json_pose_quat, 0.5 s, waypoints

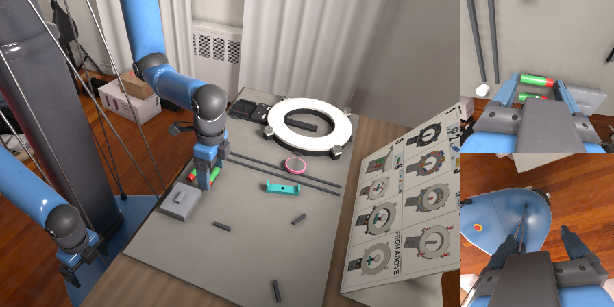R 136 -214 553, 0 0 -100, 0 -100 0, 94. L 367 68 794, 0 0 -100, 9 -100 0, 75. Base. Camera 658 -408 1393, -32 65 -69, 88 47 3
{"right": {"position": [0.136, -0.214, 0.553], "rotation": [0.000, 1.000, 0.000, 0.000], "gripper": 0.094}, "left": {"position": [0.367, 0.068, 0.794], "rotation": [0.001, -0.999, -0.044, -0.001], "gripper": 0.075}, "base": [0.000, 0.000, 0.000]}

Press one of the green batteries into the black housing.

{"right": {"position": [0.136, -0.214, 0.554]}, "left": {"position": [0.367, 0.069, 0.794], "gripper": 0.054}}
